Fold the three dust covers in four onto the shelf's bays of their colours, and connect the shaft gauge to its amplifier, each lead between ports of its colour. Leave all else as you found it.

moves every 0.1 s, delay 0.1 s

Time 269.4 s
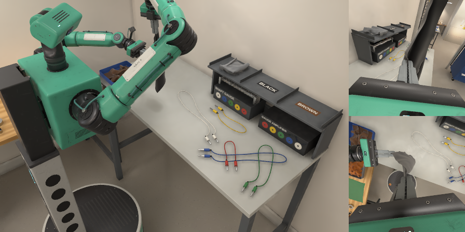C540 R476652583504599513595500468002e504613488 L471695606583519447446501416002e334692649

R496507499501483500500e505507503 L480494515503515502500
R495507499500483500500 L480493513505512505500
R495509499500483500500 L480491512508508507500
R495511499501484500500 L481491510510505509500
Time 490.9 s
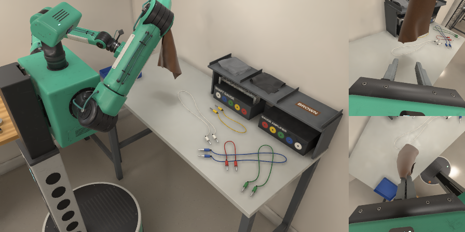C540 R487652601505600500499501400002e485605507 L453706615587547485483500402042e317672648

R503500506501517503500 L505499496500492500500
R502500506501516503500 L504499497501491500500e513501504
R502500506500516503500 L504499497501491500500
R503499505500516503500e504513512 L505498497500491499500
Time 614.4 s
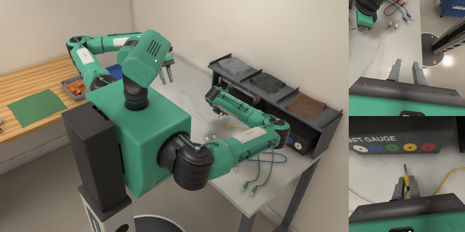C540 R566751561539581544575500434013e592694455 L493710564530581449414500449029e384671580

R515501506500512500500
R513500506500508500500
R511499505
R507499504
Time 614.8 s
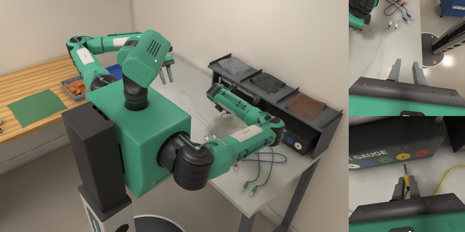C540 R572752564545581537564500423013e589695459 L493710564530581449414500449029e384671580

R504499502
R502499501
hold
hold
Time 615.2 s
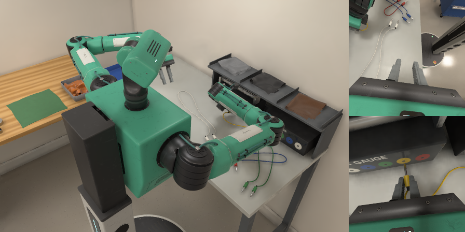C540 R574752565545581538564500423013e589695460 L493710564530581449414500449029e384671580

hold
R501499499
R502499501
R503499502
R504498502
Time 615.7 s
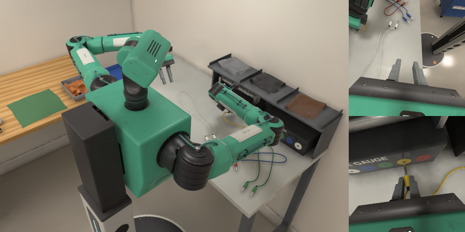C540 R574752566545581538564500423013e588695460 L493710564530581449414500449029e384671580

R504498501
R503498501
R502499501
R502499501
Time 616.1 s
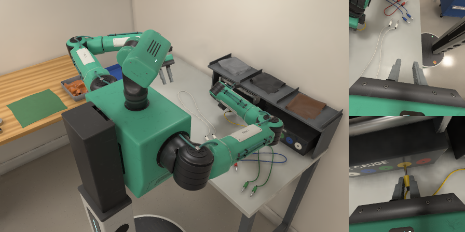C540 R576752567545581538564500423013e588695461 L493710564530581449414500449029e384671580

R503499501
R503499501
R503499500
R502499500
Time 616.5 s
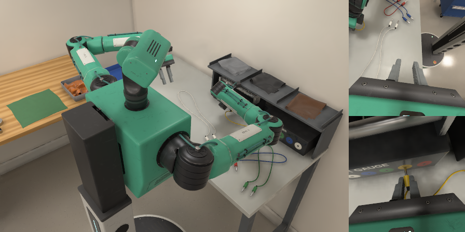C540 R577752568545581538564500423013e588695461 L493710564530581449414500449029e384671580

hold
R501499499
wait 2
R502499500
R503499501
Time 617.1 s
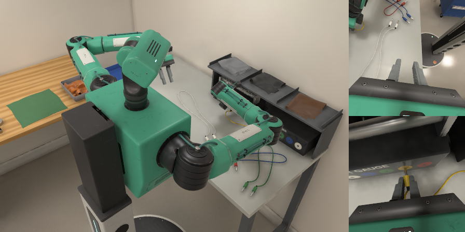C540 R577752568545581538564500423013e588695461 L493710564530581449414500449029e384671580

R503499501
R504499501
R504499502
R504499501
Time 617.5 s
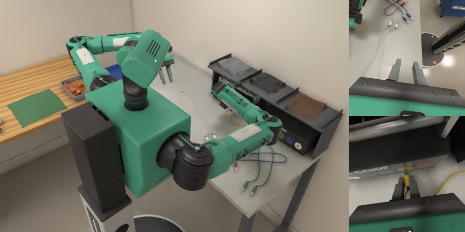C540 R578752569545581538564500423013e587695461 L493710564530581449414500449029e384671581

R503499500
R503499500
R503499501
R504499501
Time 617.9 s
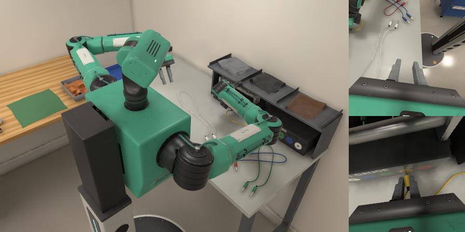C540 R579752570544581538564500423013e587695462 L493710564530581449414500449029e384671581

R503499501501501499500e498497503
hold
hold
R502499500
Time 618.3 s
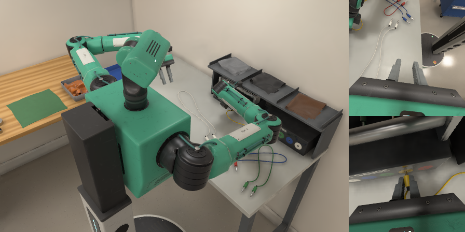C540 R579752570545581537564500423013e587694462 L493710564530581449414500449029e384671581

R501499499
R500499498
R499499497
hold
R498499497
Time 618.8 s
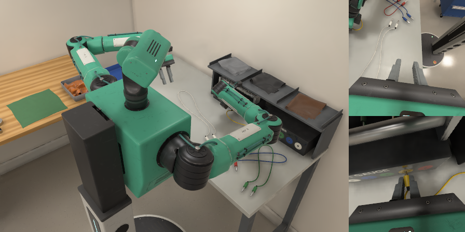C540 R579752570545581538564500423013e587694462 L493710565530581449414499449029e384671581

hold
hold
hold
R498499497
hold
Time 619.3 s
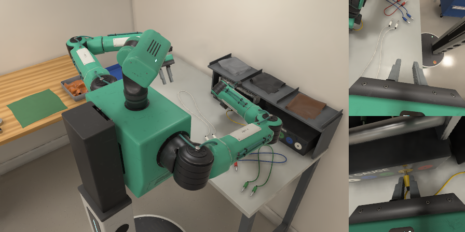C540 R579752570545581538564501423013e587694462 L493710564530581449414500449029e384671580

R498499497
hold
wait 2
R497499496
R495499494
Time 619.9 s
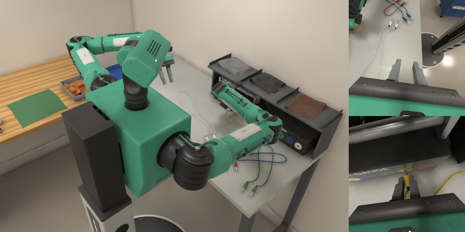C540 R578752569546581538564501423013e587694461 L493710564530581449414500449029e384671580

R494499493
R494499493
R494499494
R495499494
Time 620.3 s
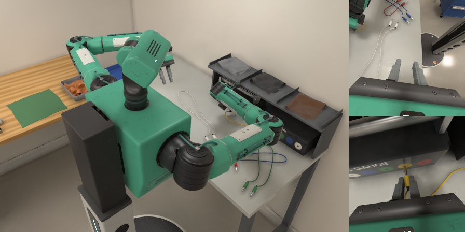C540 R576752567545581538564501423013e588695461 L493710564530581449414500449029e384671580

R496499495
R497499497
R498498498
hold
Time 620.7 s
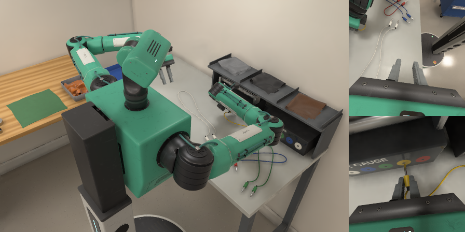C540 R575752566545581538563500423013e588695460 L493710564530581449414500449029e384671580

hold
hold
R502499500
R503499501
R503499501
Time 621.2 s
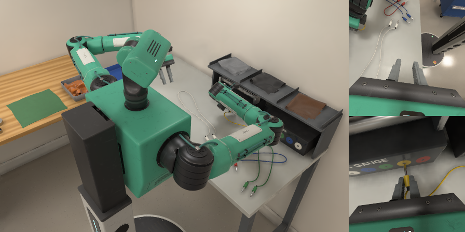C540 R575752566545581538563500423013e588695460 L493710564530581449414500449029e384671580

R503499501
R503499502
R503499502
R504499502
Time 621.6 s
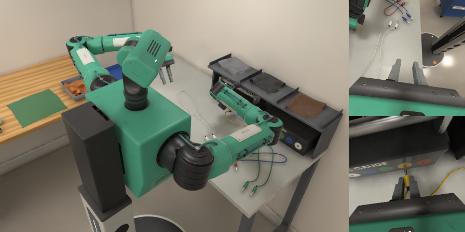C540 R576752568545581538564500423013e588695461 L493710564530581449414500449029e384671580

R504499501
R503499501
R504499501
hold
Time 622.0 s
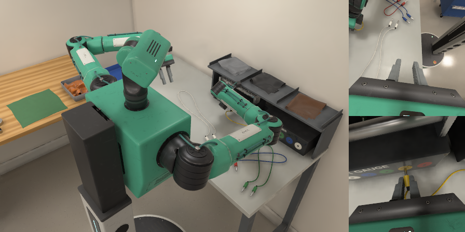C540 R578752569545581538563500423013e587695461 L493710564530581449414500449029e384671580

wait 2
R503499500
R504499501
R504499501
R503499500
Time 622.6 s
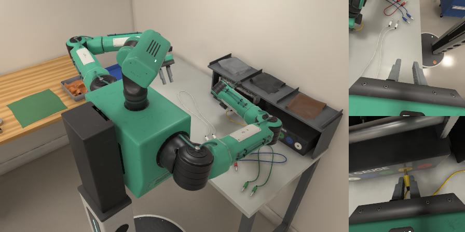C540 R578752569545581538564500423013e587695461 L493710564530581449414500449029e384671581

hold
R501499499
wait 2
R502499500
R503499500
R503499501
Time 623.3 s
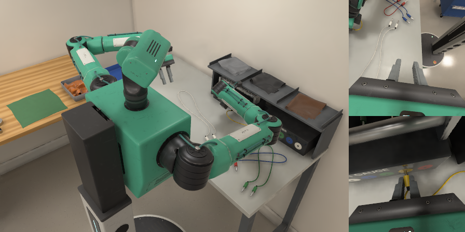C540 R579752570545581538564500423013e587695462 L493710564530581449414500449029e384671581

R504499501e498497503
hold
hold
hold
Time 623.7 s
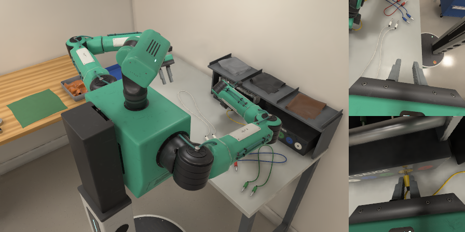C540 R579752570545581537564500423013e587694462 L493709564530581449414500449029e384671581

R504499501
hold
R505499502
hold
R505500502
hold
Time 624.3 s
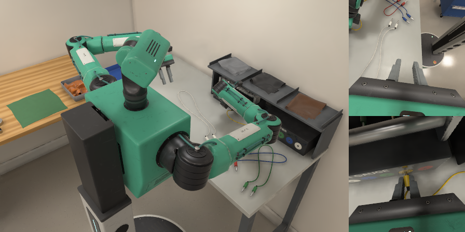C540 R579752570545581537563500423013e587694462 L493709564530581449414500449029e384671581

hold
R505500502
R506500502
R506500503
hold
R506501503
hold
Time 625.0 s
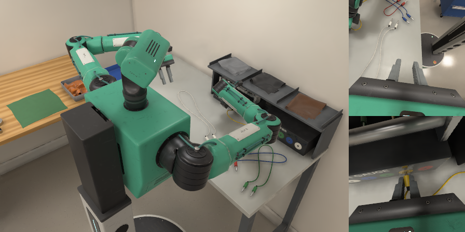C540 R579752570545581537563500423013e586694462 L493709564530581449414500449029e385671581

hold
R505501502
R503501501
R502501499
R501500498
R500499498
R499499498
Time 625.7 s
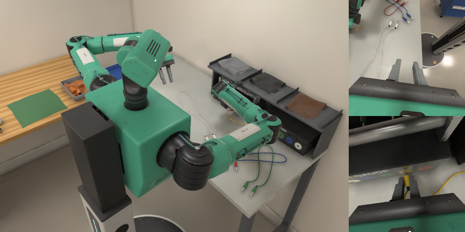C540 R579752570545581538564500423013e587694462 L493710565530581449414499449029e384671581

hold
R499499497
hold
hold
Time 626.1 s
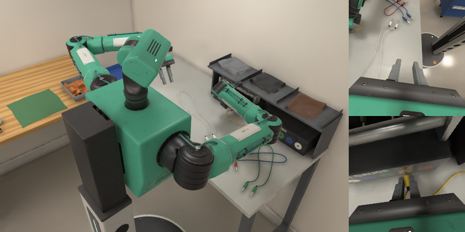C540 R579752570545581538564500423013e587694462 L493710564530581449414500449029e384671581

R499499498
hold
hold
R499499497
R498499497
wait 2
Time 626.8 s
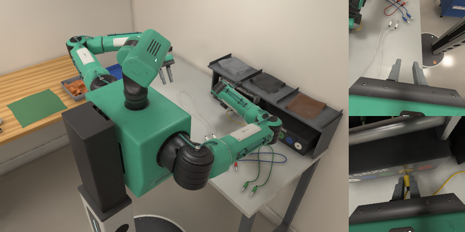C540 R579752570545581538564501423013e587695462 L493710564530581449414500449029e384671580

hold
R497499496
R495499495
R494499493
R493499493
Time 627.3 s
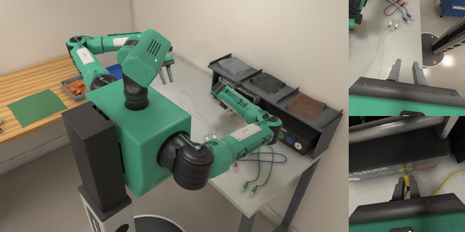C540 R578752569546580538563501423013e587695461 L493710564530581449414500449029e384671580

R493499493
R495499494
R497499496
hold
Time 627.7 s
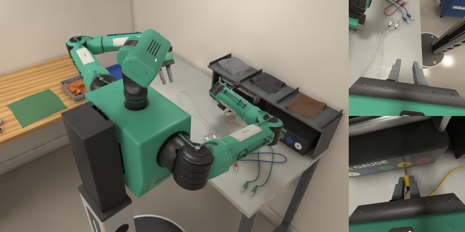C540 R575752567546581538563500423013e588695460 L493710564530581449414500449029e384671580

R500499499
R502499500
R504499502
R504498502
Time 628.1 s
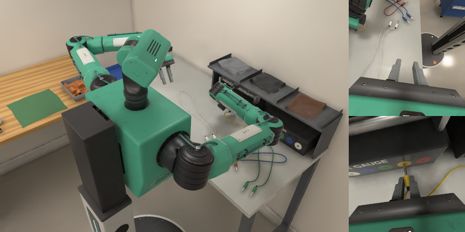C540 R576752567545581538563500423013e588695460 L493710564530581449414500449029e384671580

R504499502
R504499502
R504499502e498498503
R504499501e499497502
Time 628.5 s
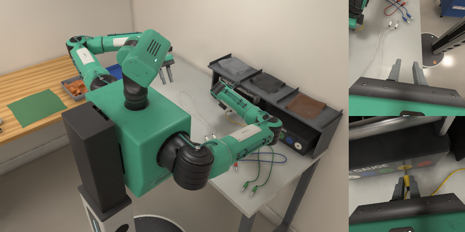C540 R577752568545581538563500423013e587695461 L493710564530581449414500449029e384671580

R505499502
R505499503
R505499503
R504500502501500499500
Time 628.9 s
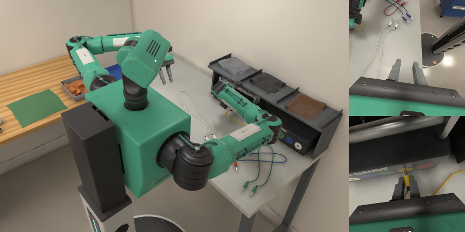C540 R579752570545581537563500423013e587694462 L493710564530581449414500449029e384671580

R504500501
R505501502501500499500
R506501502501500499500
R506501503
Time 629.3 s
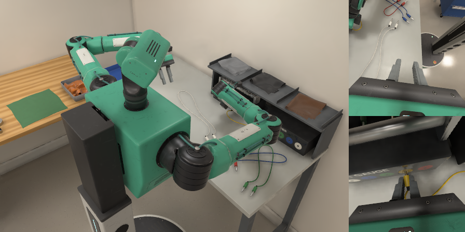C540 R579752570546580538563500423013e587695462 L493709564530581449414500449029e384671581

hold
hold
R506501503501500498500
R507501503
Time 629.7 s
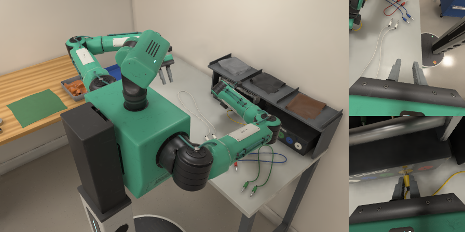C540 R579752570546580538563500423013e587695462 L492709564530581449414500449029e385671581

R507502504
R508502504502500499500
hold
hold
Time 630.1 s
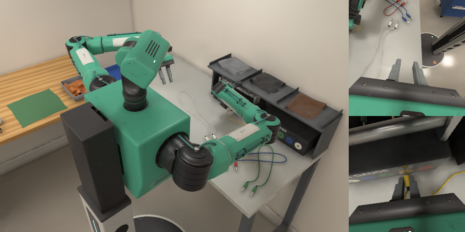C540 R579752570546580538563500423013e586695462 L492709564530581449414500449029e385671581

hold
R507501503
R505501502501500499500
R503500501501500500500
R502500500500500500500
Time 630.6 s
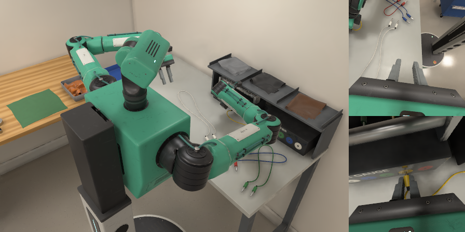C540 R579752570546580538563500423013e586695462 L493710564530581449414500449029e385671581

R501499499500500501500
R500499498
R499499498
hold
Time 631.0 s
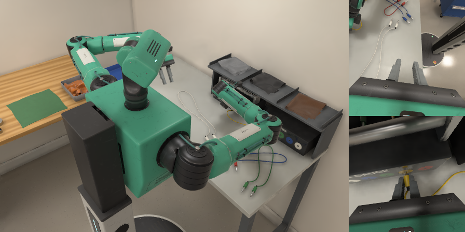C540 R579752570545581538564500423013e587695462 L493710565530581449414499449029e384671581

hold
hold
R499499497
hold
hold
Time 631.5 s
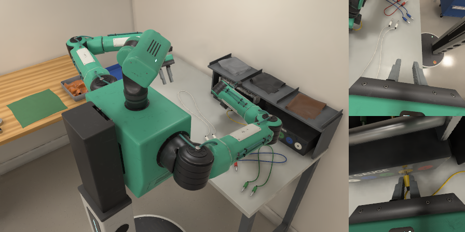C540 R579752570545581538564500423013e587695462 L493710564530581449414500449029e384671580

hold
R497499496
R495499494
R493499493
R493499493
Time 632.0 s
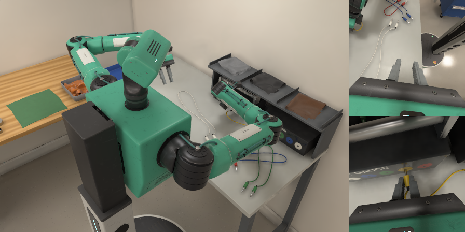C540 R578752569546580538564501423013e587695461 L493710564530581449414500449029e384671580

R493499493
R495499494
R497499496
hold
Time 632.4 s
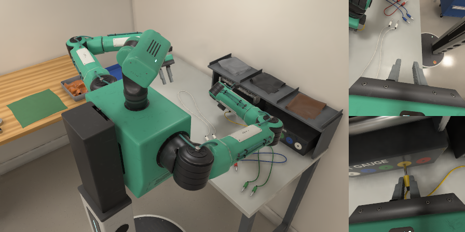C540 R575752567546581538563500423013e588695460 L493710564530581449414500449029e384671580

R500499499
R502498501e498496504
R504498502
R505498502
R504499502
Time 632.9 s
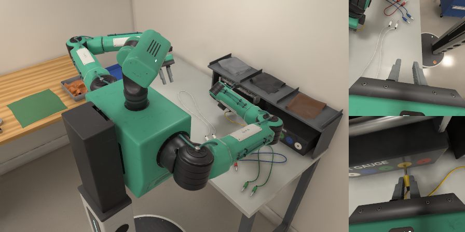C540 R576752567545581538563500423013e588694461 L493710564530581449414500449029e384671580

R504499502
R503499501
R504499501
R505499502
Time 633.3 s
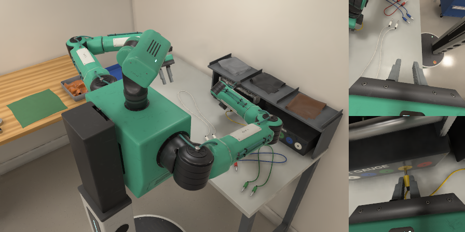C540 R577752569545581538564500423013e587694461 L493710564530581449414500449029e384671580

R505499503
R505499502
R504500502501500499500
R505500502
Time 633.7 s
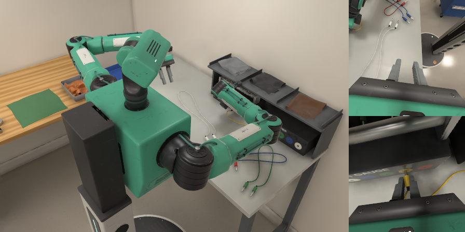C540 R579752570545581537564500423013e587694462 L493710564530581449414500449029e384671581

R505501502501500499500
hold
R505501502501500499500
hold
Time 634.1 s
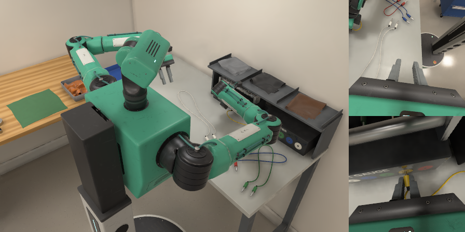C540 R579752570546580538564500423013e587695462 L493709564530581449414500449029e384671581

hold
R504500501
R503500500500500500500
R502499499
R501499499
R500499499
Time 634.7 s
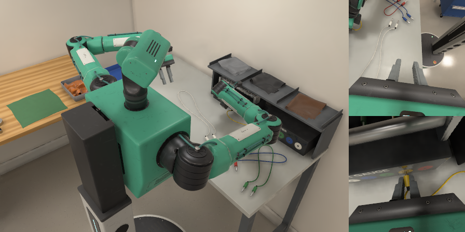C540 R579752570546581538564500423013e587695462 L493710564530581449414499449029e384671581

R500499498
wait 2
R501499499
R502500500
R503500501
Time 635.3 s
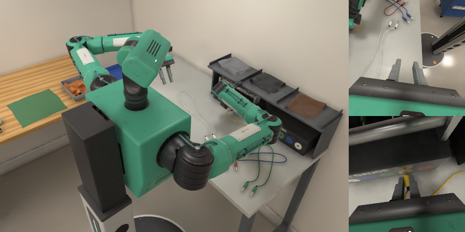C540 R579752570546580538564500423013e587695462 L493710564530581449414500449029e384671581

R504501502501500499500
hold
hold
hold
hold
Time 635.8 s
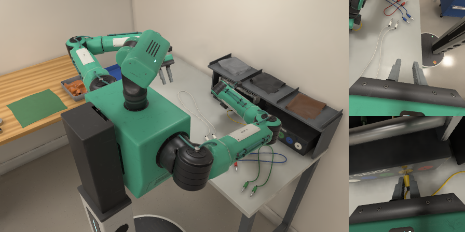C540 R579752570546580538564500423013e587695462 L493710564530581449414500449029e384671581

hold
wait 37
R504500502500500501500
R504500502499500502500
R504500501500499501500
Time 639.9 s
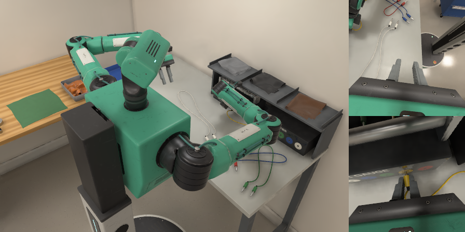C540 R579752570545581537564500423013e587695462 L493709564530581449414500449029e384671581

R505501501501497499500
R504501501502498497500
R504501501503499496500
R504501502503501497500
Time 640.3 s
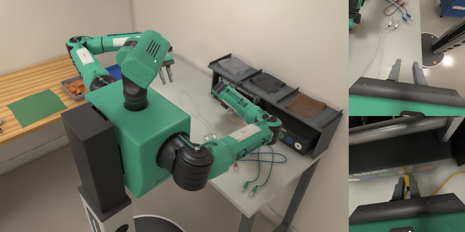C540 R579752570545580539565500424013e587695462 L493709564530581449414500449029e384671581

R504501502503502497500
R503501502502503498500
R503501502501504500500
R503500502499503502500
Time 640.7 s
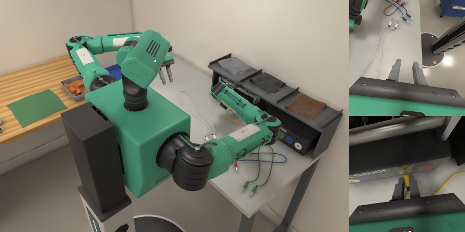C540 R579752570548579539563500422013e587695462 L493709564530581449414500449029e384671581

R503500502499501503500e497497505
R504500501499499502500
R504501501500498500500
R504501501501498499500
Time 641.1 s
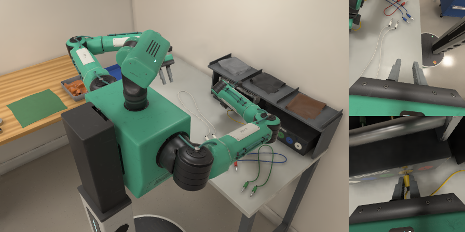C540 R579752570546581536563500422013e586694463 L493710564530581449414500449029e385671581

R504501501502499499500
hold
R504501501501500499500
hold
hold
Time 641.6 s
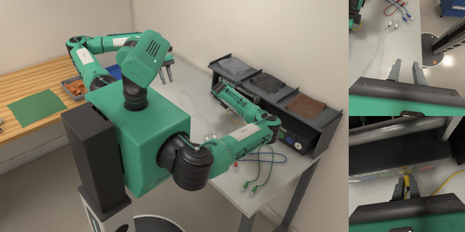C540 R579752570546580538564500423013e587694462 L493709564530581449414500449029e384671581

R504500502500500501500
R504500502499500502500
R505500502499498501500
R504501501501497499500
R503501500503498497500
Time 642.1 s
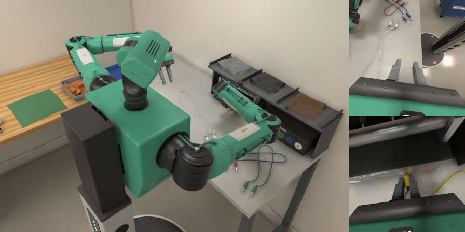C540 R580752570544582537564500423013e587694462 L493710564530581449414500449029e384671581

R503501500503499497500
R502501500502501497500
R502501501502503497500
R502501501501503498500
